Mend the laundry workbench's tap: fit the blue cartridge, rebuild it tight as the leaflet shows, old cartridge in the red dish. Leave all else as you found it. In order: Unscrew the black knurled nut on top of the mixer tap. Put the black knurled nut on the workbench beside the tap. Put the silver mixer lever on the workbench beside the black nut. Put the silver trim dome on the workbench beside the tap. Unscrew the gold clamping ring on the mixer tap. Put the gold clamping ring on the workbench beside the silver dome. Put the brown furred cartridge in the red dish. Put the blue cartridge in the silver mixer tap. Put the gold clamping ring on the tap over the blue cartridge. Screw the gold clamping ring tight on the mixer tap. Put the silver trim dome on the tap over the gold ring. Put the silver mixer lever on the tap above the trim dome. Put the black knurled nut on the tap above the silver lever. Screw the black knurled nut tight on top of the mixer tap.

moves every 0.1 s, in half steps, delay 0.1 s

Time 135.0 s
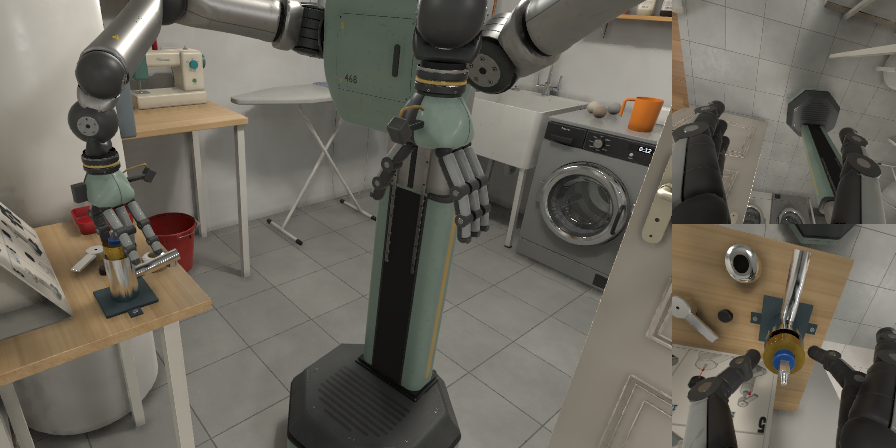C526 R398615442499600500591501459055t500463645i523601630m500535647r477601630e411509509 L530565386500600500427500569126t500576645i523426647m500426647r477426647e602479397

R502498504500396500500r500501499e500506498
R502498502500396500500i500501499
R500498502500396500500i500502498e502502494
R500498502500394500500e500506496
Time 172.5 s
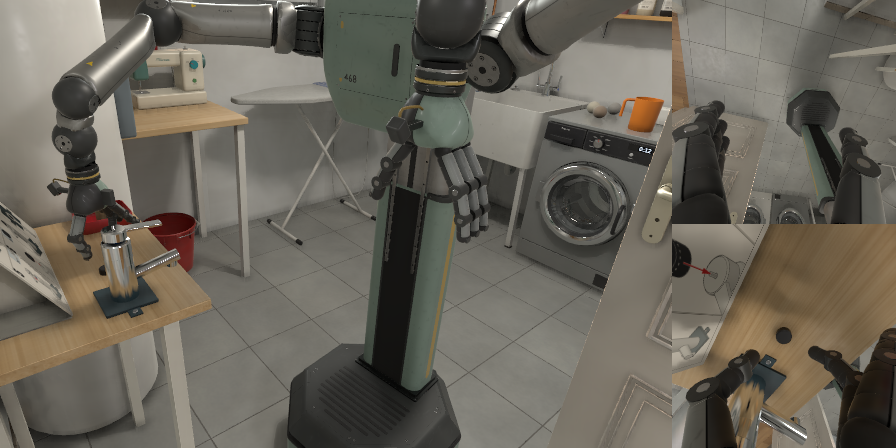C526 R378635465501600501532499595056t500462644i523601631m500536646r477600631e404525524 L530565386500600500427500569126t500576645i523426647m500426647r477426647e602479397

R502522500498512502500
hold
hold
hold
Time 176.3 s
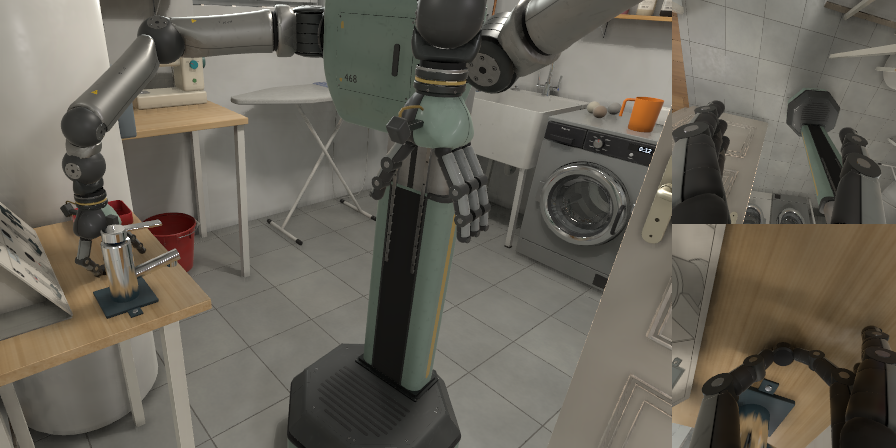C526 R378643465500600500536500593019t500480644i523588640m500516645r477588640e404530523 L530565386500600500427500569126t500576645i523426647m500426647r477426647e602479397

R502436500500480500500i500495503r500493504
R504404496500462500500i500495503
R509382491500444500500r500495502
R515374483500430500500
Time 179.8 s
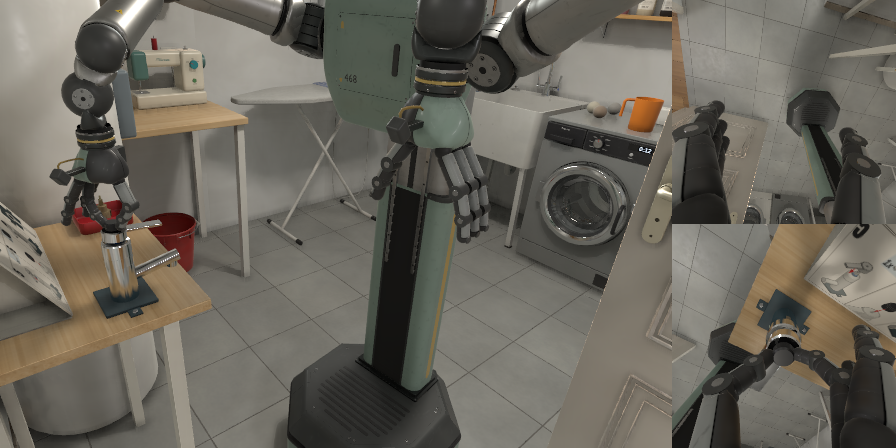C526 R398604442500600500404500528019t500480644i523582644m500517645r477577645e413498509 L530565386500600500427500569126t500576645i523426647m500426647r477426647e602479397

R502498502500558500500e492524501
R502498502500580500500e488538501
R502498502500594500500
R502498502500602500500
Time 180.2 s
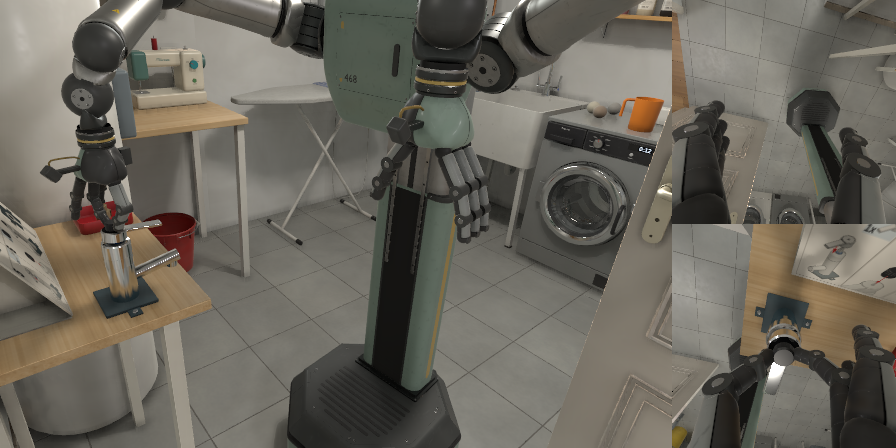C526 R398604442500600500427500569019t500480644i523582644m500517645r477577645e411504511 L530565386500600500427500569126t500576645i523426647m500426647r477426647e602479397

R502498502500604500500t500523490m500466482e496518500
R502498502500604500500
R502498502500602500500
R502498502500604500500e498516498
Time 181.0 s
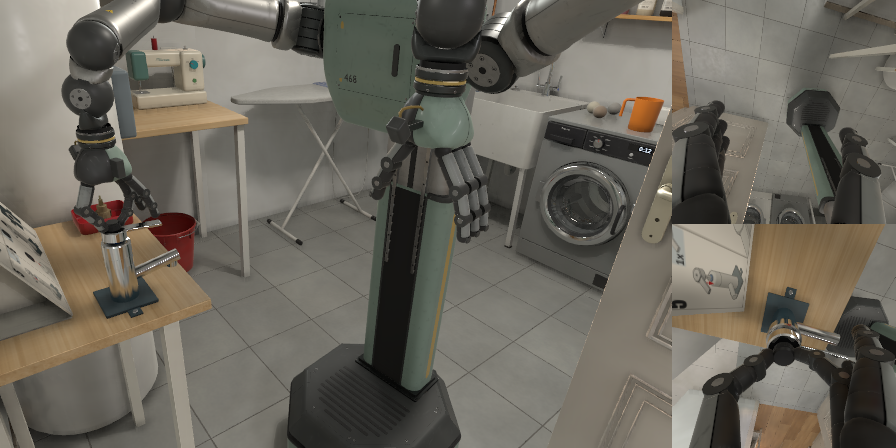C526 R399604442500600499569500572019t500481644i523582644m500517645r477577645e409508512 L530565386500600500427500569126t500576645i523426647m500426647r477426647e602479397

R502500502500604500500e505498490
R500500502500602500500
R500498502500604500500e502502494
R500498502500604500500e502502494
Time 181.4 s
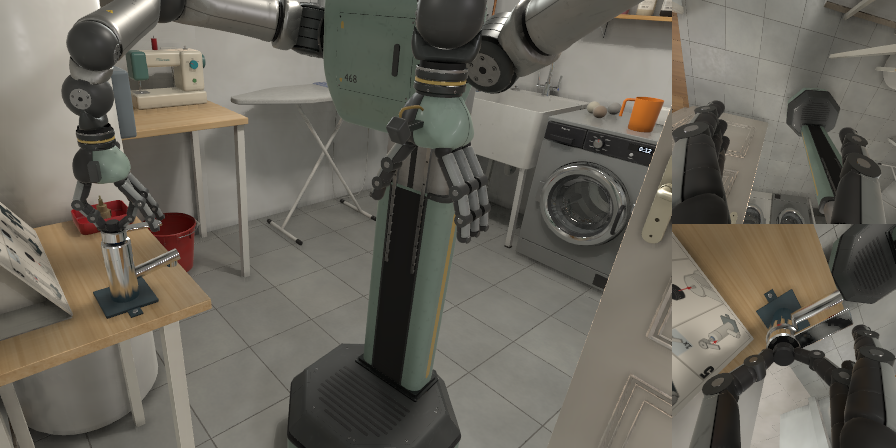C526 R398604442500600500600500492019t500481644i523582644m500517645r477577645e410509512 L530565386500600500427500569126t500576645i523426647m500426647r477426647e602479397

R500498502500604500500e502498496
R500500502500602500500
R500498502500604500500e502500496
R500498502500602500500
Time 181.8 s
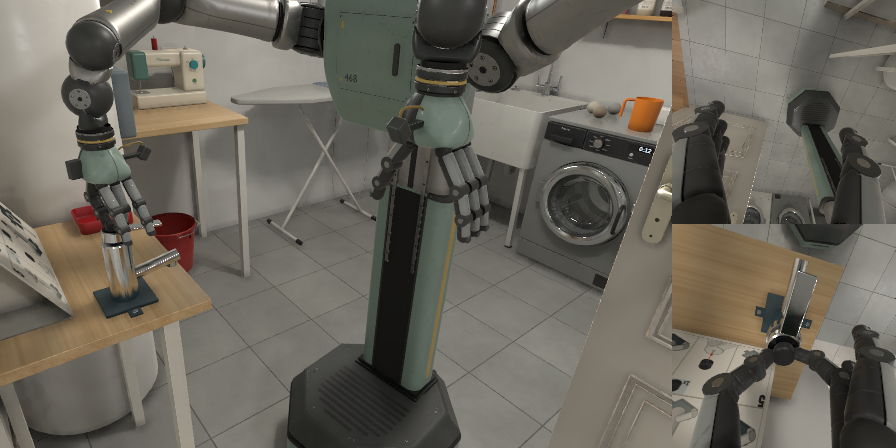C526 R398604442500600500572500430019t500481644i523582644m500517645r477577645e410509512 L530565386500600500427500569126t500576645i523426647m500426647r477426647e602479397

R500498502500604500500e502500496
R500500502500604500500e502498496
R500498504500602502500e502498496
R500498504500602500500e500506498
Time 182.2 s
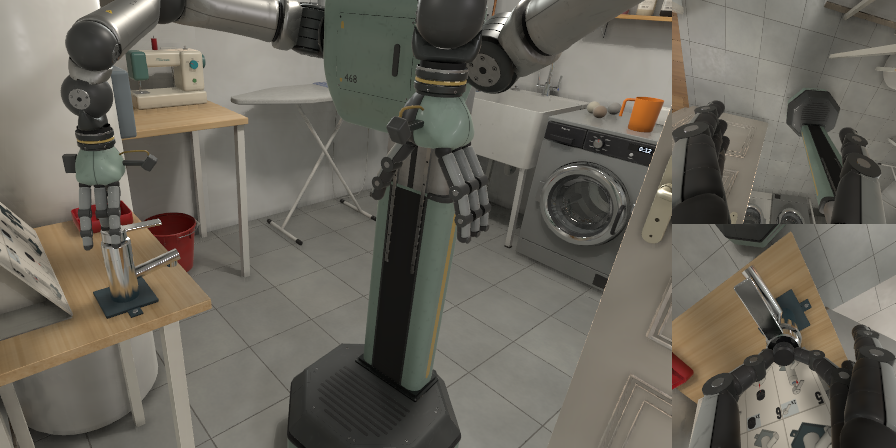C526 R398604442500600500501500400019t500481644i523582644m500517645r477577645e410508512 L530564386500600500427500569126t500576645i523426647m500426647r477426647e602479397

R500500504500604500500e502500496
R500500504500604500500
R502498502500596500500e498514500
R500500502500560500500
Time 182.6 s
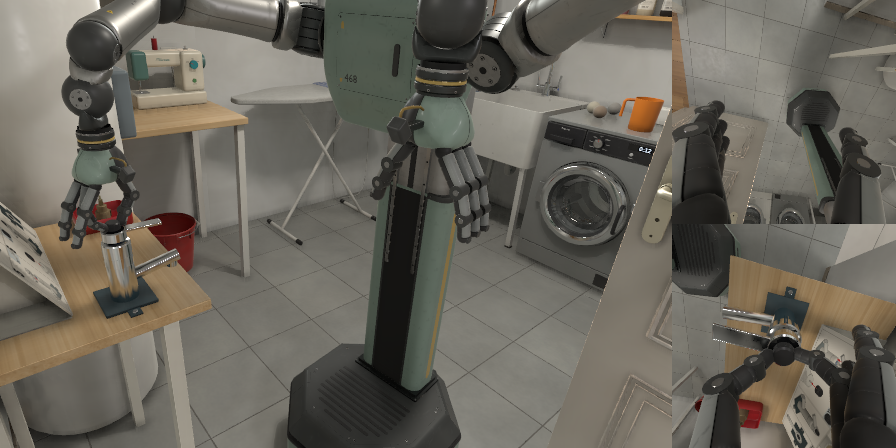C526 R398604442500600500425500434019t500481644i523582644m500517645r477577645e409510512 L530565385500600500427500569126t500576645i523426647m500426647r477426647e602479397

R500498504500520500500
hold
hold
R502498502500496500500t500517493m500474488
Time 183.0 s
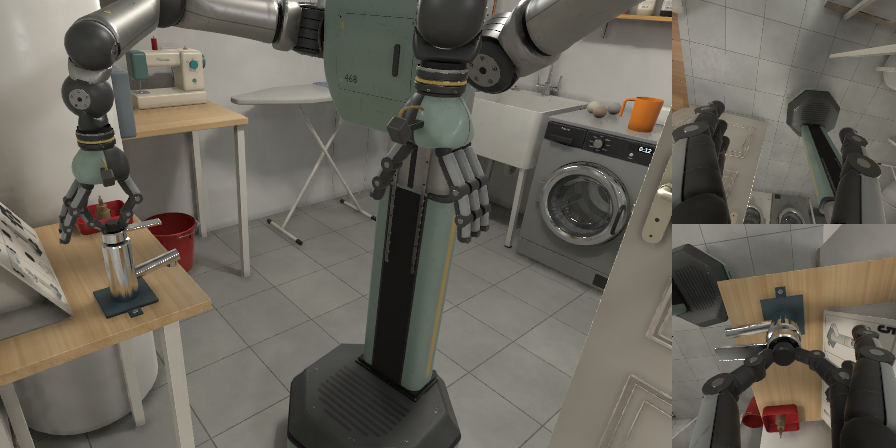C526 R398604442500600500419500441019t500481644i523582644m500517645r477577645e409510512 L530565385500600500427500569126t500576645i523426647m500426647r477426647e602479397

R502498502500490500500t500506498m500491497
R500498502500478500500t500499500m500500501
R500498502500464500500m500501500
R500498502500436500500e507484492
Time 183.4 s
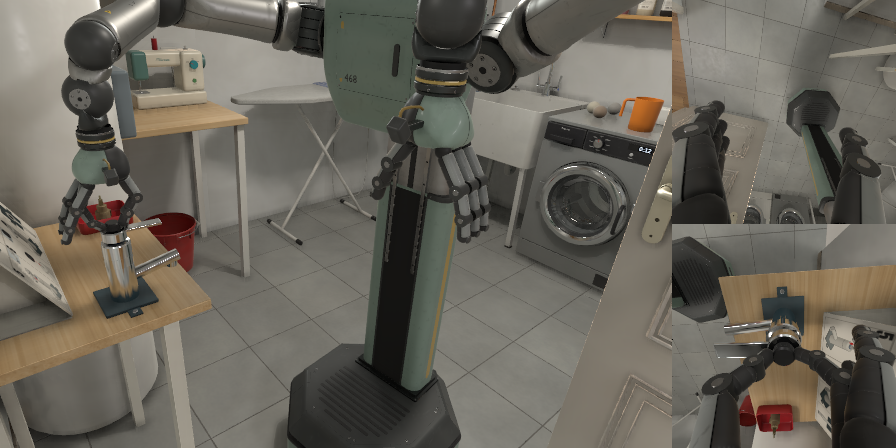C526 R398604442500600501427500432022t500479644i523582644m500518646r477577645e409510512 L530565386500600500427500569126t500576645i523426647m500426647r477426647e602479397

R502498502500410500500t500500499m500500499
R502498502500398500500t500498500m500502500
R502496502500396500500t500497500m500502500e511476491
R502496504500396500500t500497500m500502500
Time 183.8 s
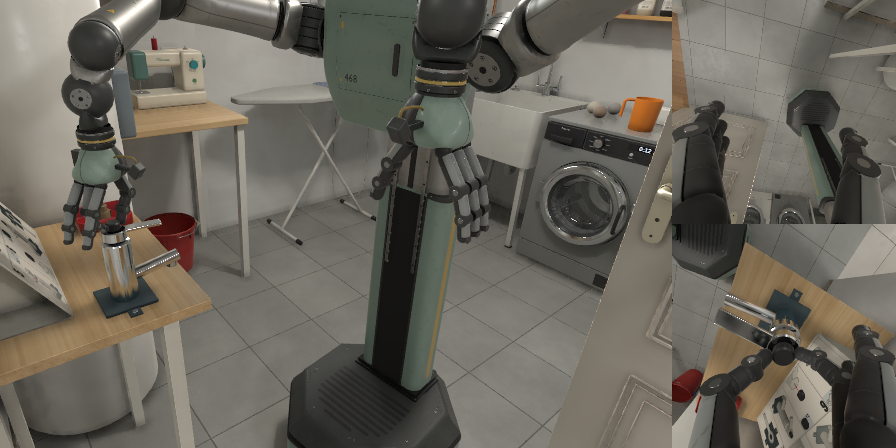C526 R398604442500600501486501401025t500477644i523582644m500520646r477577645e411504511 L530565386500600500427500569126t500576645i523426647m500426647r477426647e602479397

R500496502500396500500t500498500i500504498m500503500r500505498
R500498502500396500500i500511493m500503500r500514493e505496492
R502498504500396500500t500499501i500511493r500516491
R502500504500396500500t500499501i500510493m500502501r500513492e502500496
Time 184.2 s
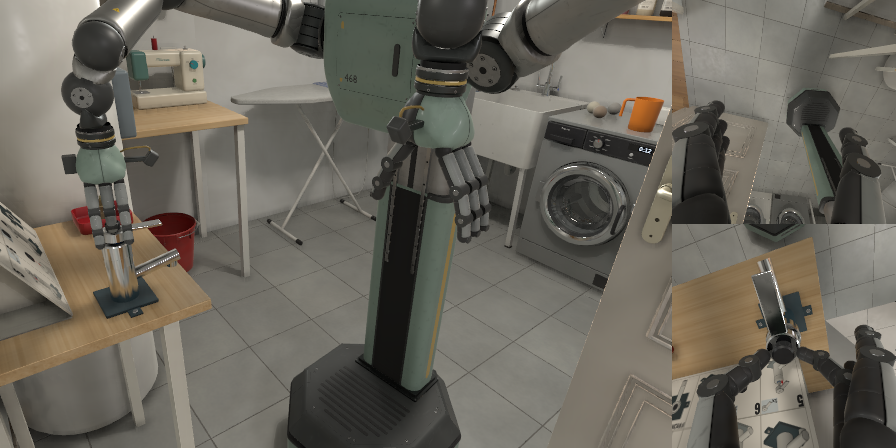C526 R398603442499600500569501428031t500475644i523590639m500523646r477589640e412501510 L530565385500600500427500569126t500576645i523426647m500426647r477426647e602479397

R502498502500396500500t500499501i500510492r500510493e500508494
R500498504500396500500i500509493r500508494
R500500504500394500500i500507494e500504496
R502500502500396500500r500504496
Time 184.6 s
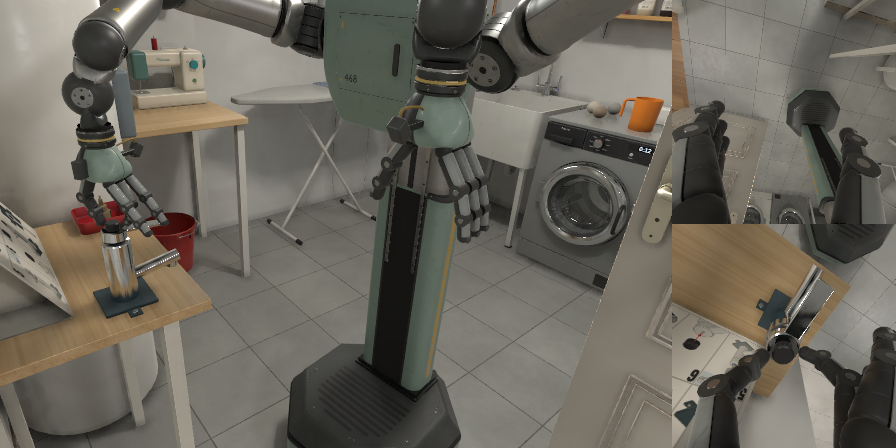C526 R398603442499600500600501499033t500474645i523602630m500525647r477599632e412502510 L530565386500600500427500569126t500576645i523426647m500426647r477426647e602479397

R500500502500396500500r500503497e502502496
R500498502500396500500i500503497e500506498
R500498504500394500500e500504496
R502498504500394500500e500504496
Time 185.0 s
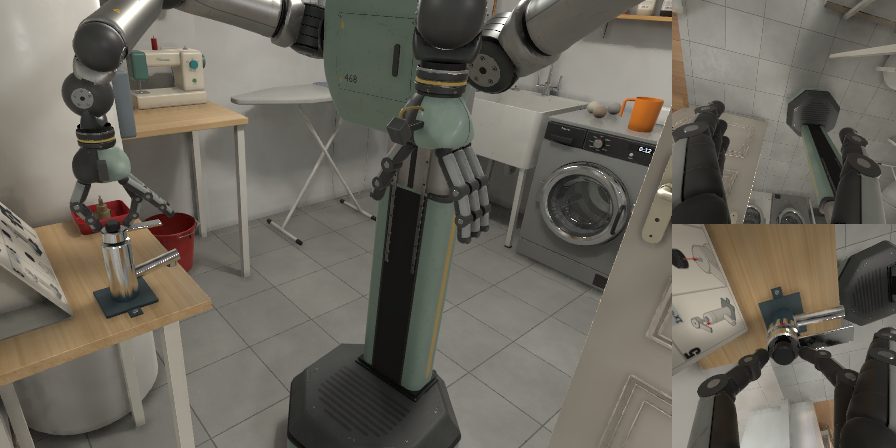C526 R398603442500600500577500564033t500474645i523600632m500525647r477602629e412501510 L530565386500600500427500569126t500576645i523426647m500426647r477426647e602478397

R502498502500396500500e500506498
R500498502500398500500e502502496
R500498502500396500500e500506498
R500498502500396500500
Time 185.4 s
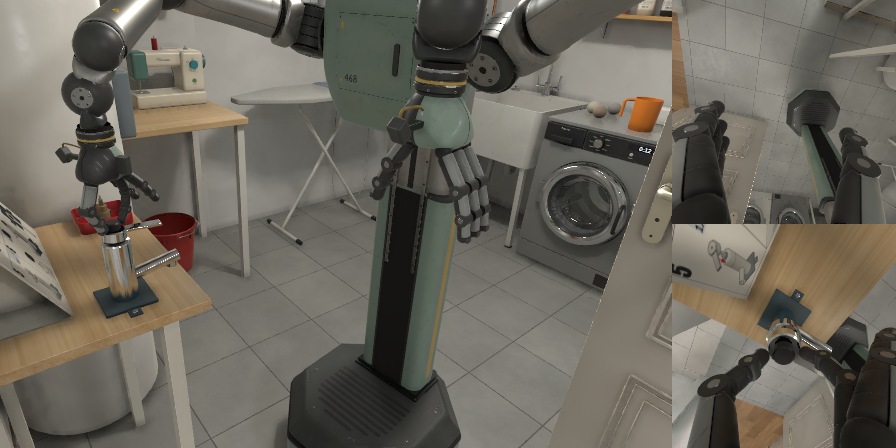C526 R398603442500600500508500600033t500474645i523601631m500525647r477602629e412502510 L530565386500600500427500569126t500576645i523426647m500426647r477426647e602479397

R500500504500398500500e502500496
R502498502500394500500
R502498504500396500500e500504496
R500496502498396500500
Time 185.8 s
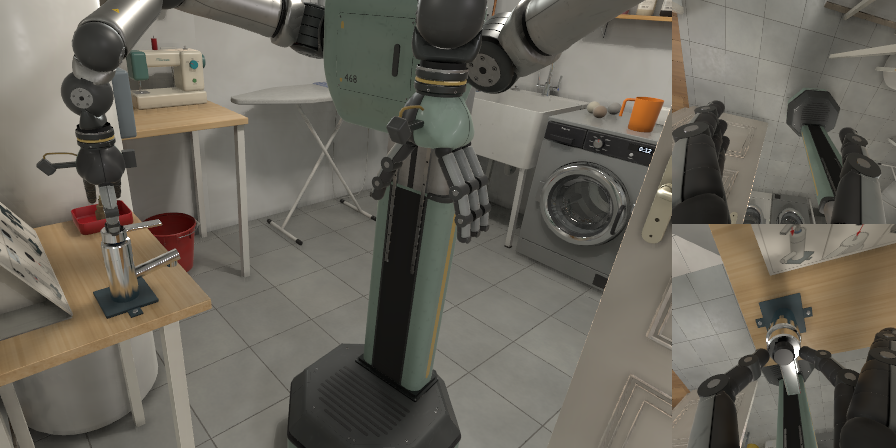C526 R399603442500600500427500568033t500474645i523601631m500525647r477602629e412501510 L530565386500600500427500569126t500576645i523426647m500426647r477426647e602479397

R500500504498402500500
R500498502500440500500
hold
R500498502500498500500
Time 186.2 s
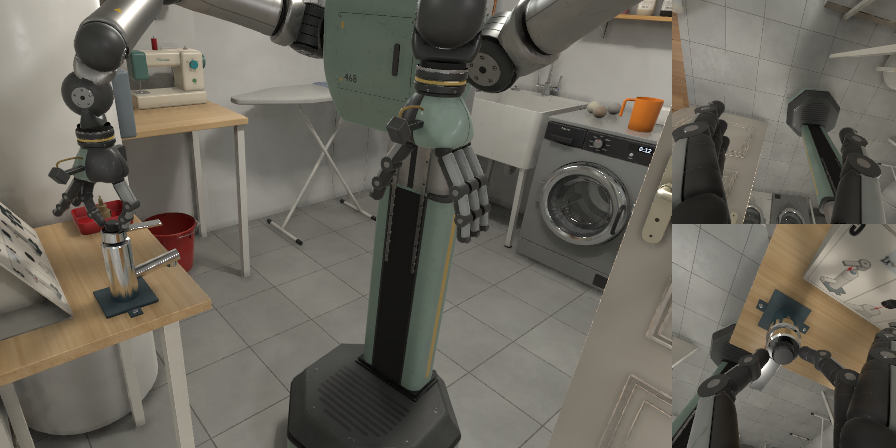C526 R398603442501600500404501528033t500474645i523601631m500525647r477602629e413499510 L530565386500600500427500569126t500576645i523426647m500426647r477426647e602479397

hold
Rt500502500i500502498m500498500
Rt500505500m500495500
Rt500505500m500495500
Rt500505500m500495500
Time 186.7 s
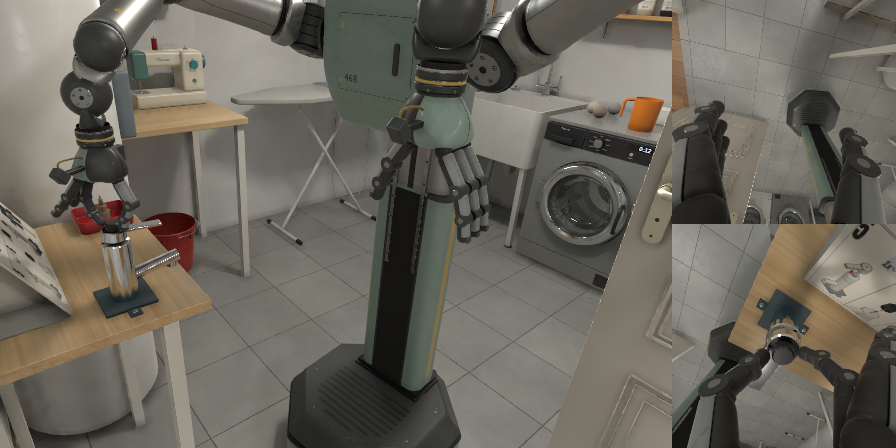C526 R398603442501600500404501528028t500476645i523600632m500522647r477602629e413499510 L530565386500600500427500569126t500576645i523426647m500426647r477426647e602479397

Rt500505500m500495500
Rt500503499m500495498r500500501
Rt500512495i500500499m500481492r500496504
Rt500520491i500497503m500470485r500494505
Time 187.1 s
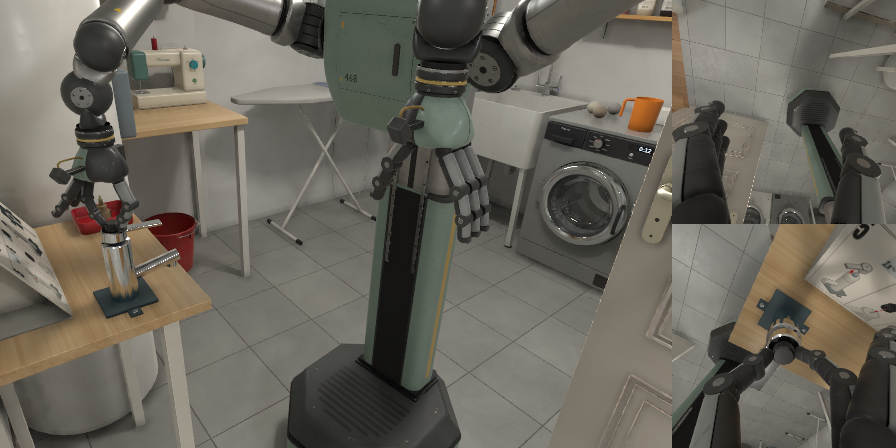C526 R398603442501600500404501528022t500479645i523600632m500519647r477603629e413499510 L530565386500600500427500569126t500576645i523426647m500426647r477426647e602479397

R502498502500504500500t500521490i500495504m500469484r500492506
R502498504500528500500t500522490i500494504m500469484r500493505
R502498504500554500500t500521491i500494504r500493505
R502496504500578500500i500493504r500493504
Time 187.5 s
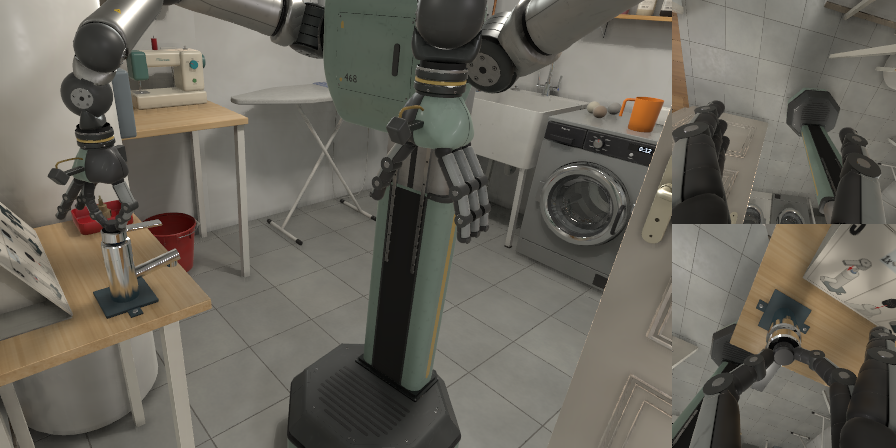C526 R398604442501600500409501542019t500480644i523593637m500517646r477594636e412501510 L530565385500600500427500569126t500576645i523426647m500426647r477426647e602479397

R500498504500596500500i500493504r500493504
R502498504500602500500i500493504m500468484r500493504
R502498504500602502500i500493504r500493504
R502498504500604500500i500494503r500493504
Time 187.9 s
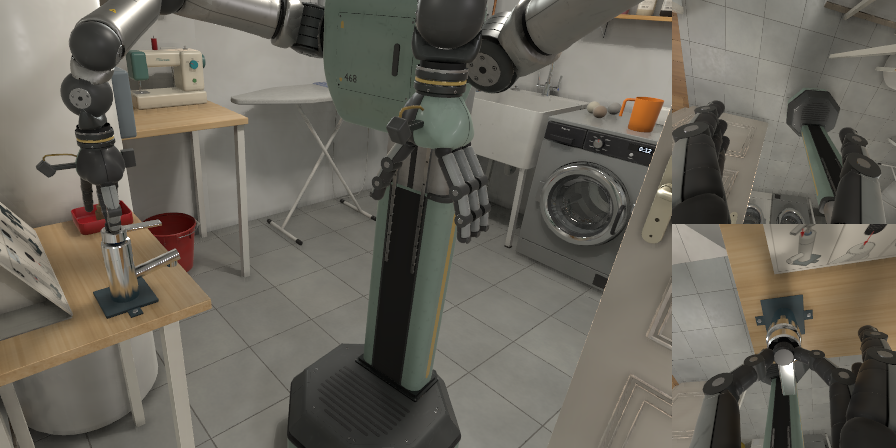C526 R399604442500600500459500591019t500480644i523585642m500517646r477585641e410506512 L530565385500600500427500569126t500576645i523426647m500426647r477426647e603479397

R502498504500604500500i500495502m500469484r500493503
R502498502500604500500e503506492
R502498502500604500500i500498501e505496492
R502498502500602500500e502500496
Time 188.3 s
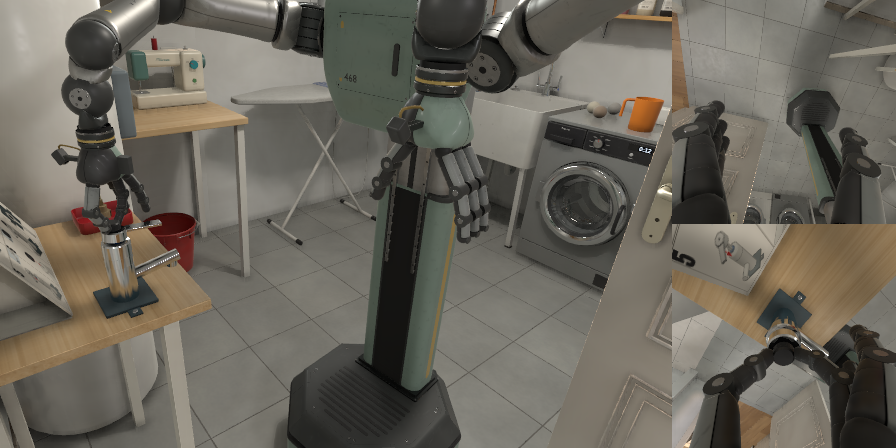C526 R398604442500600500537500593019t500480644i523579644m500517646r477578645e410508512 L530565386500600500427500569126t500576645i523426647m500426647r477426647e603479397

R502498502500602500500e502502494
R502498502500604500500e502500496
R502498502500602500500e502502494
R502498502500604500500e502502494
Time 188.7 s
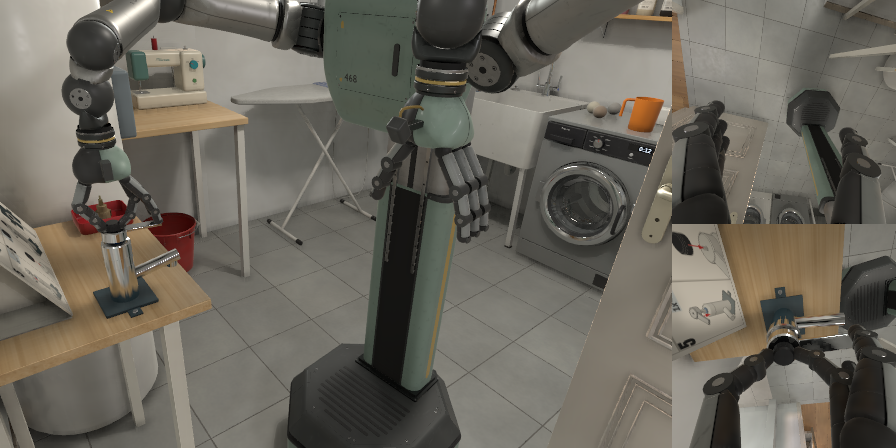C526 R398604442500600500592501539019t500480644i523578645m500517646r477577645e410508512 L530565386500600500427500569126t500576645i523426647m500426647r477426647e602479397

R502498502500604500500e502502494
R502498502500604500500e502502496
R502498502500602500500e502500496
R502496502500602500500e502500494
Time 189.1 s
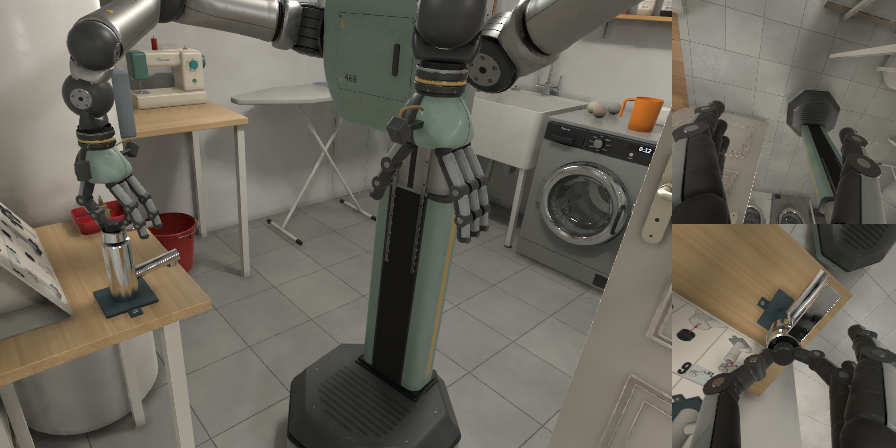C526 R398604442499600500593501462019t500480644i523578645m500517646r477577645e410508512 L530565386500600500427500569126t500576645i523426647m500426647r477426647e602479397

R500498502500604500500e502500496
R500498502498604500500e502502494
R500498502498604500500e502498496
R500498502500604500500
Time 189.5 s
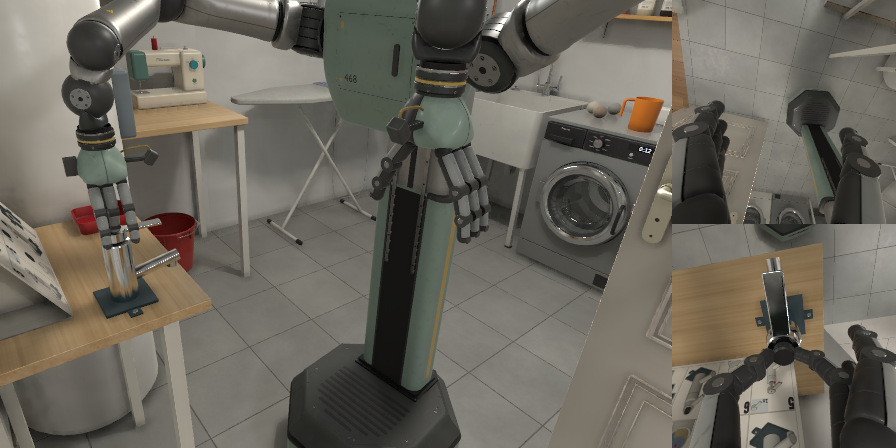C526 R398604442500600500538500407019t500480644i523578645m500517646r477577645e410507512 L530565386500600500427500569126t500576645i523426647m500426647r477426647e602479397

R500498502500602500500e503504492
R500498502500604500500e502500496
R500498502500604500500e502500496
R500498504498602500500e500502498
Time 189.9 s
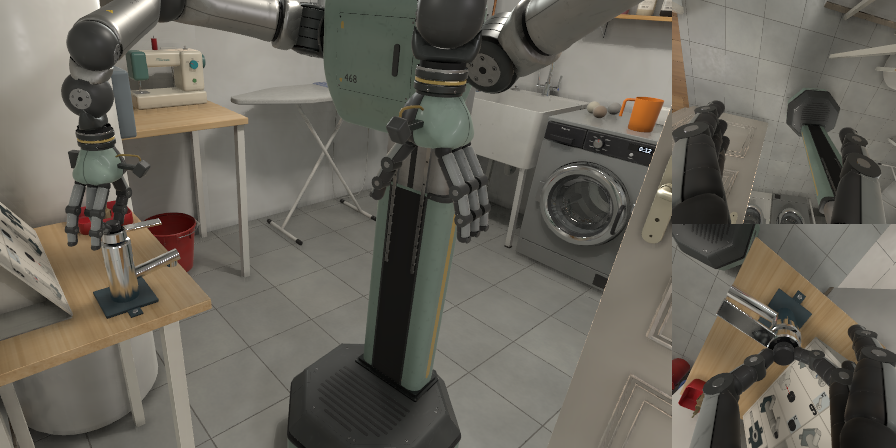C526 R398604442500600501461501408019t500480644i523578645m500517646r477577645e410508511 L530565386500600500427500569126t500576645i523426647m500426647r477426647e602479397

R500498504500596500500
R500498504500560500500
R500498504500520500500
hold
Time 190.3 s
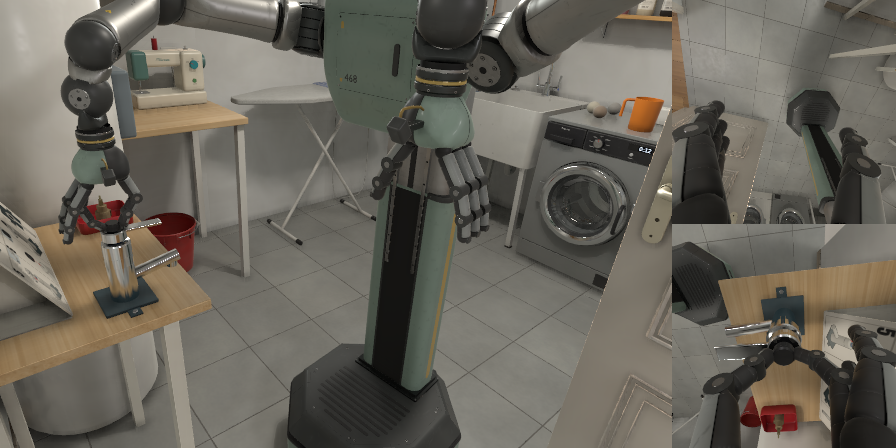C526 R398604442500600500418501443019t500480644i523578645m500517646r477577645e409510512 L530565385500600500427500569126t500576645i523426647m500426647r477426647e602479397

hold
R500498502500496500500t500511497m500483494
R500498502500490500500t500499500m500499500
R502498502498480500500m500501500
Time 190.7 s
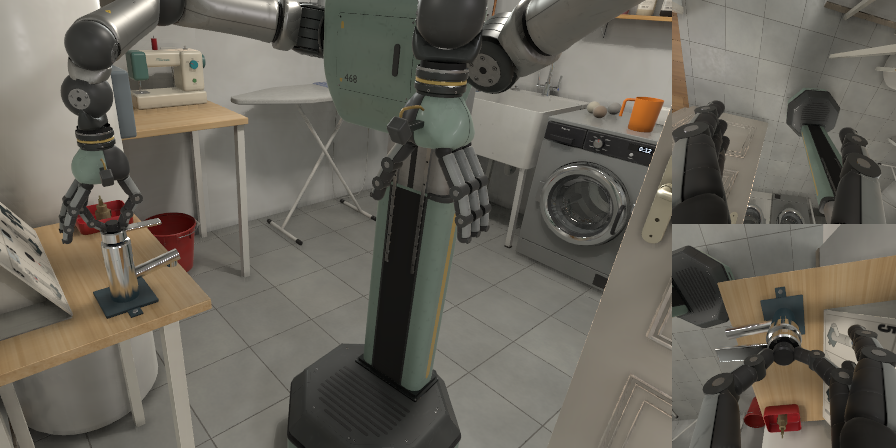C526 R398604442500600501420501440021t500479645i523578645m500518646r477577645e409509512 L530565386500600500427500569126t500576645i523426647m500426647r477426647e602479397

R502500502498464500500
R502500502500434500500t500500499m500500499e507486492
R502498504500408502500t500499500i500502499m500501500r500502499
R502498502500398500500t500496500m500505500
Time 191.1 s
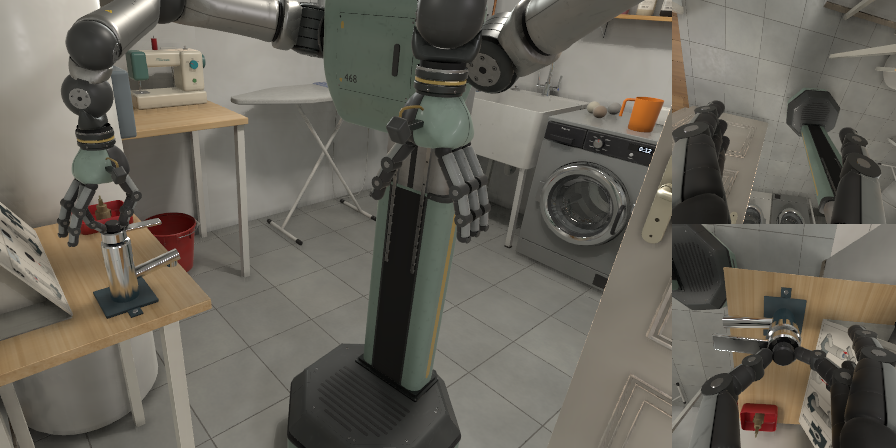C526 R398604442500600500448500415024t500478644i523578645m500520646r477577645e410506512 L530565386500600500427500569126t500576645i523426647m500426647r477426647e602479397

R502498502500396500500t500496500e511480487
R500498502500396500500t500497500
R502498504500396500500i500510494m500502500r500510495
R502498502500396500500i500516491r500516491e504496494
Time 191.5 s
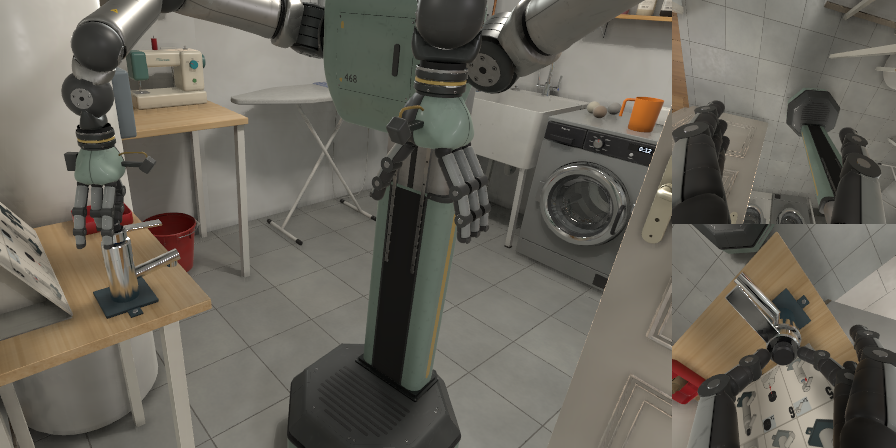C526 R398604442500600500524500403032t500474644i523580644m500524646r477579644e412502510 L530565386500600500427500569126t500576645i523426647m500426647r477426647e602479397

R502498502500394500500i500516490e500506496
R500500504500394500500t500499500i500512491r500514491e500508494
R500500504500396500500
R502498502500396500500i500508493r500507495e502502494
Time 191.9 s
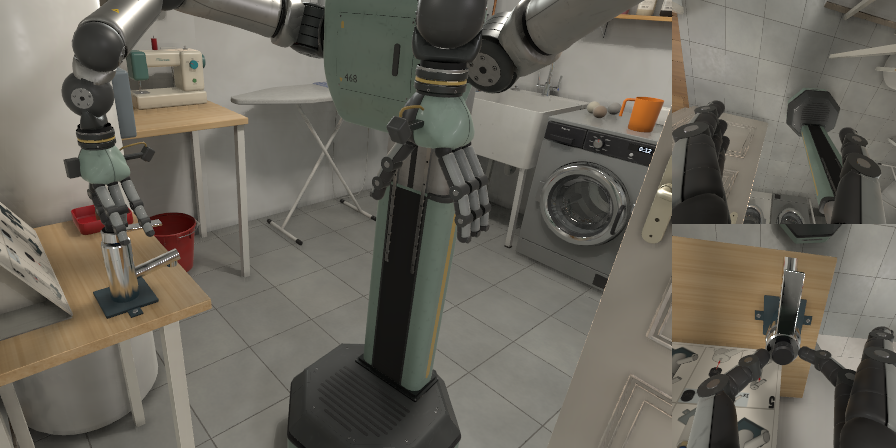C526 R398604442500600500587500450033t500474644i523596635m500524646r477597633e412502510 L530565386500600500427500569126t500576645i523426647m500426647r477426647e602479397

R502496502500396500500
R500498504500394500500e500506496
R500498504500394500500r500501499
R500500504500394500500e500506496
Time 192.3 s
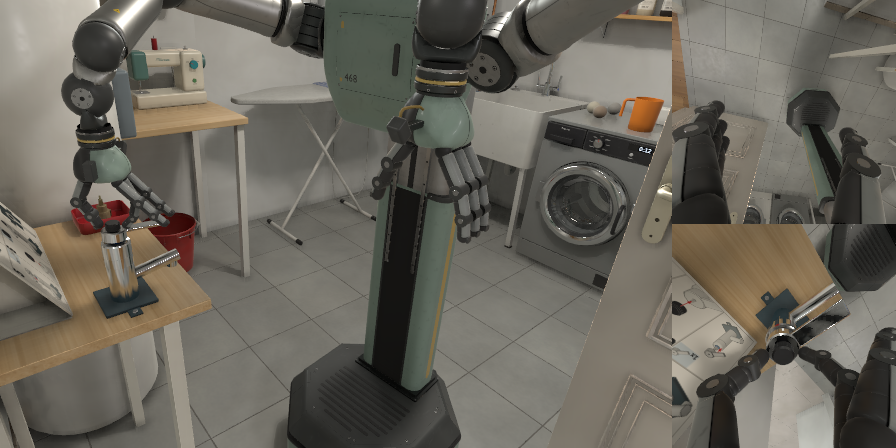C526 R399604442500600500593500537033t500473645i523601630m500524646r477601631e412501510 L530565386500600500427500569126t500576645i523426647m500426647r477426647e602479397

R502498502498394500500r500502498e498508500
R502500502498396500500
R500498504500396500500e502500496
R500498504500394502500e500506496
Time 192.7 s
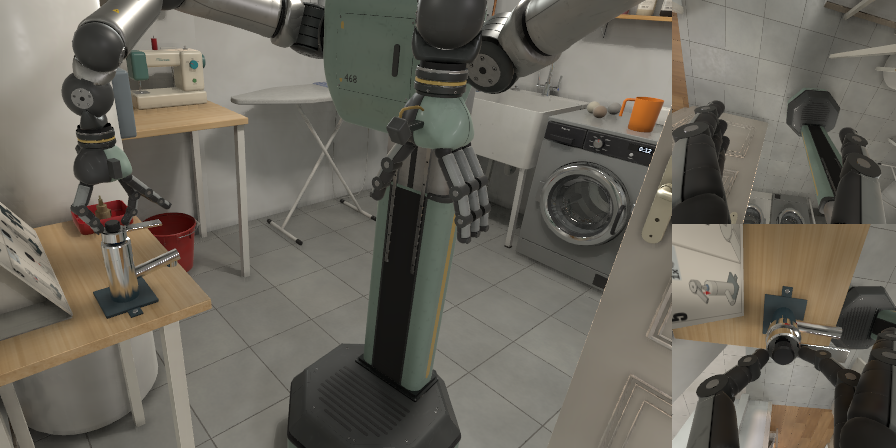C526 R399604442500600500547500589033t500473645i523602630m500524646r477601631e412502510 L530565386500600500427500569126t500576645i523426647m500426647r477426647e602479397

R500498502500396500500e500506496
R502498502500394500500e500506494
R502498502500396500500
R500500504500394500500e502502496
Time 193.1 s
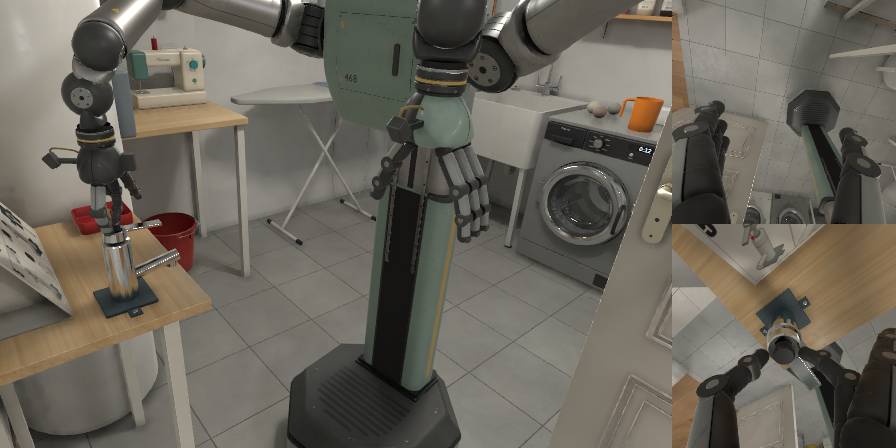C526 R399604442500600500469500595033t500473645i523602630m500524646r477601631e412501510 L530565386500600500427500569126t500576645i523426647m500426647r477426647e602478397

R500498502500394500500
R500498502500396500500
R502496502498404500500
R502498502498440500500
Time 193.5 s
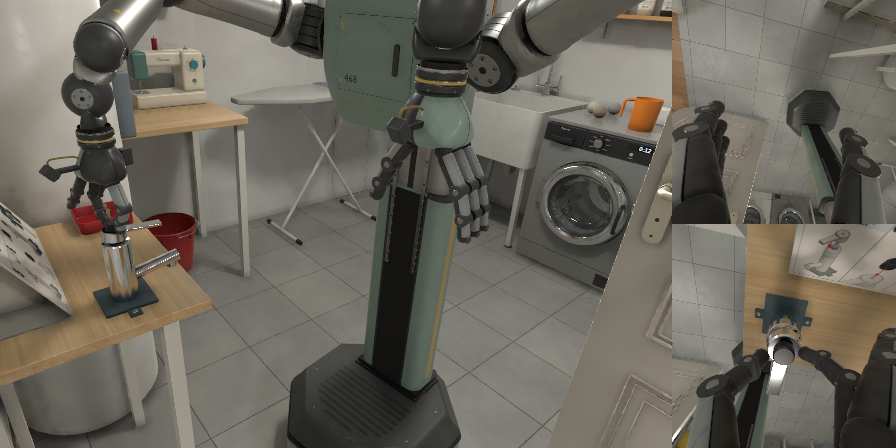C526 R399604442500600500410500544033t500473645i523602630m500524646r477601631e413499510 L530565386500600500427500569126t500576645i523426647m500426647r477426647e602479397

R500498502500480500500
hold
R500500504500500500500
hold
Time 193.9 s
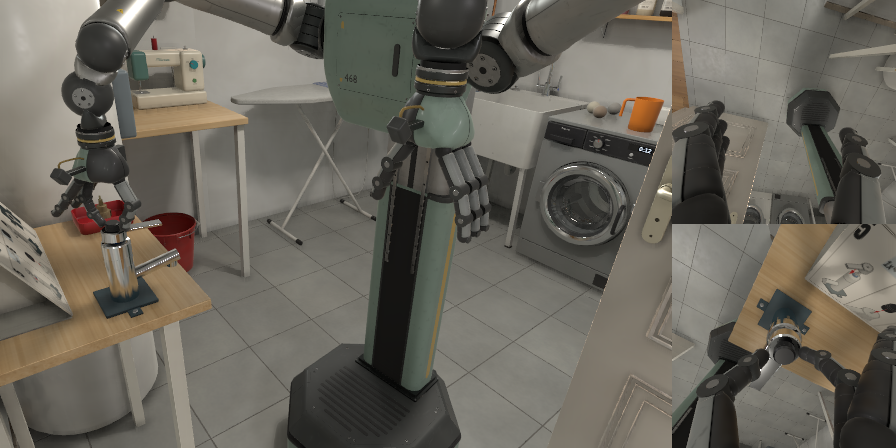C526 R399604442500600500404500528033t500473645i523602630m500524646r477601631e414498509 L530565386500600500427500569126t500576645i523426647m500426647r477426647e602479397

Rt500501500i500501499m500499500r500502498
R502498502t500504500m500496500
Rt500508500
Rt500504500m500496500
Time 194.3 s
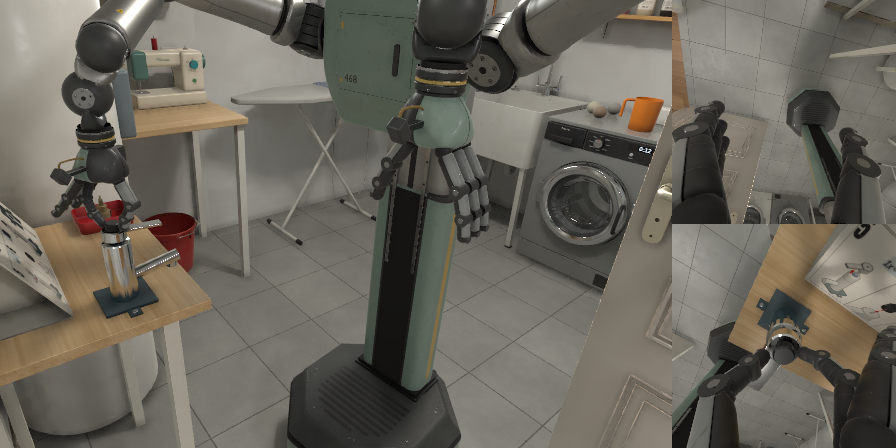C526 R399604442500600500404500527026t500478645i523601631m500521646r477600632e414498509 L530565386500600500427500569126t500576645i523426647m500426647r477426647e602479397

Rt500504500m500496500
Rt500499500m500501500
Rt500505499i500501499m500492498r500502498
Ri500499500m500492497r500500499
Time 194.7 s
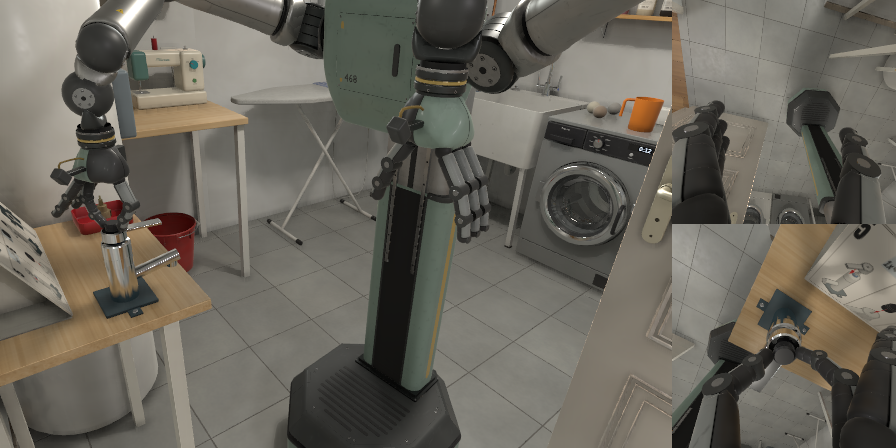C526 R399604442500600500404500527024t500479645i523601631m500520646r477600632e414498509 L530565386500600500427500569126t500576645i523426647m500426647r477426647e602479397

R500498502500504500500t500507498i500499501m500490497r500499500
R500498502500528500500t500507498i500499501m500489497
R500498504500554500500t500508497m500488496r500501499
R500498504500578500500t500509497i500499501m500487495
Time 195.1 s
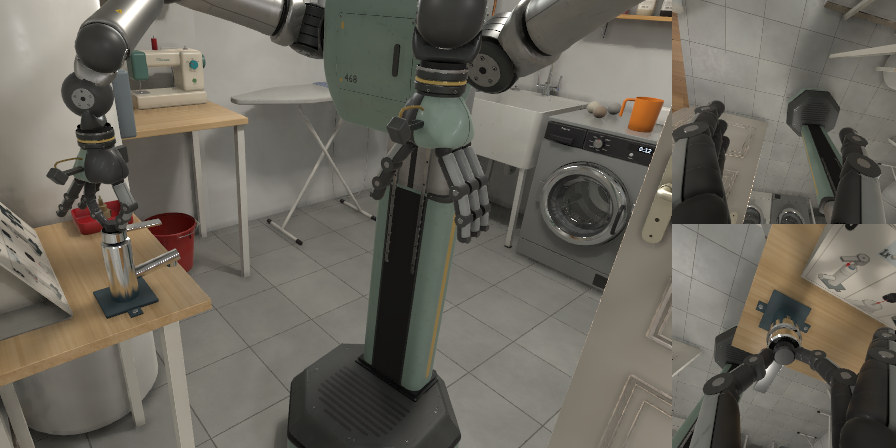C526 R399604442501600500412500547021t500480644i523598633m500518646r477595636e413500510 L530565386500600500427500569126t500576645i523426647m500426647r477426647e602479397

R502500502500596500500t500510497m500486495r500502498
R502498504500602500500t500511496i500498501m500485494r500502499
R502498504500604500500t500512496i500498501m500483494
R502500504500604500500
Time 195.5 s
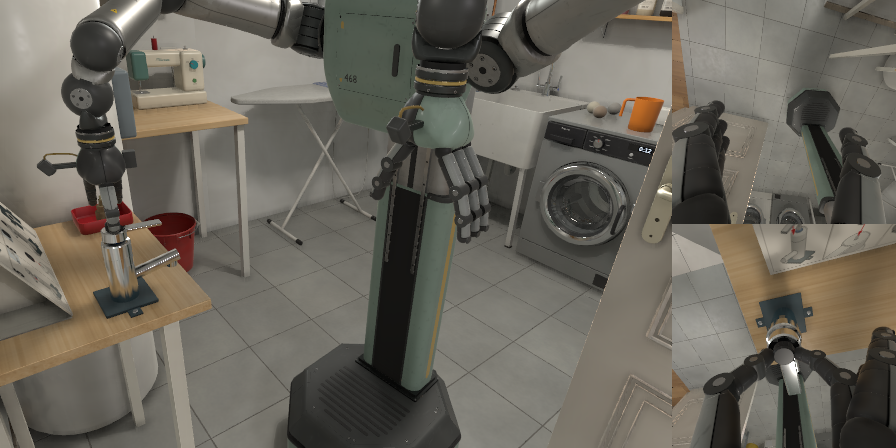C526 R399604442501600500468500595020t500480644i523596635m500518646r477595636e411505511 L530565385500600500427500569126t500576645i523426647m500426647r477426647e602479397

R502498504500602500500t500513495i500495504m500481493r500500499
R502498504500602500500t500514495i500493504m500480492r500498501e498512498
R502498504500602500500t500515494i500494504m500479491r500496503e503502492
R502498504500604500500t500516494m500478491r500493504e503504492
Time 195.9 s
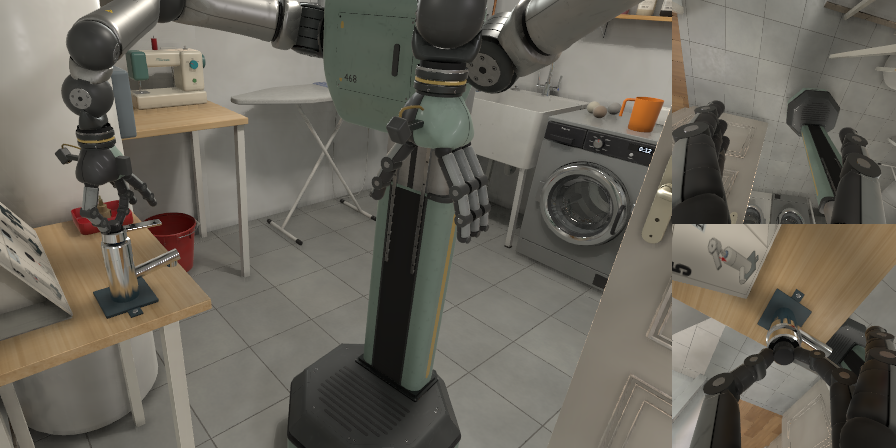C526 R399604442500600499553500585020t500480644i523589639m500518646r477593637e409508512 L530565385500600500427500569126t500576645i523426647m500426647r477426647e603478397

R502498502500604500500t500517493i500496502m500477490r500493504e502504494
R502498502500602500500i500496503m500476489r500495503e505498490
R502498502500602500500t500518492i500495503m500475488r500495503
R502498502500604500500t500519492i500496502m500474488r500495503e502502494
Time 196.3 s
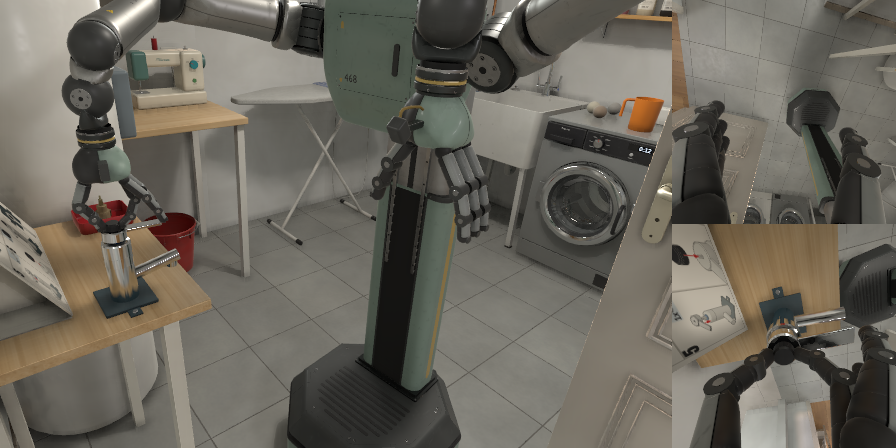C526 R398604442500600500598501521019t500481644i523585642m500518646r477586641e409509512 L530565386500600500427500569126t500576645i523426647m500426647r477426647e602479397

R502498504500602500500t500520492m500473487r500495503e502500496
R502496504500602500500t500520491i500497501m500471486r500496502e502500494
R502498502500604500500e502502494
R502498502500602500500t500522490i500497502m500469484r500497501e505500490
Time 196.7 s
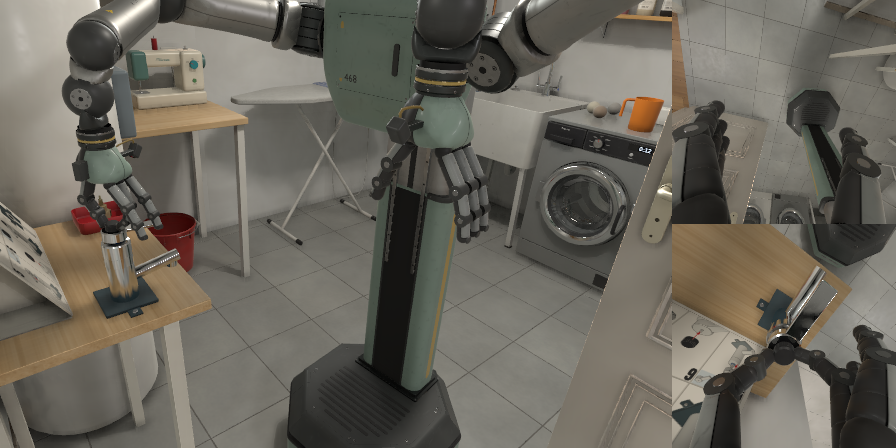C526 R398604442499600500589501455019t500481644i523581643m500518646r477581643e410508512 L530565385500600500427500569126t500576645i523426647m500426647r477426647e602478397

R502496502500604500500e502502496
R502496502498604500500e502500494
R502496502498604500500i500498501r500498501
R502496502500604500500e502502494
